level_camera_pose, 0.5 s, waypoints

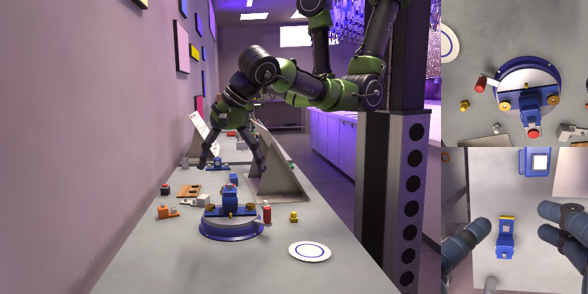R 131 207 1617, 0 100 -1, 17 -1 -99, 41, tips 0 -30 146, 12 28 146, -12 28 146. L 17 181 755, 0 100 0, -96 0 28, 126, tips 0 75 145, 12 -74 147, -12 -74 147. Base. Camera 415, -1 18 98, 100 4 0
R533552654500600499517499401041t500500500i500500500m500500500 L504545439500600500404500528126t500500500i500500500m500500500 B500500500

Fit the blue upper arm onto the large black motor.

R543555652499600500510500401041
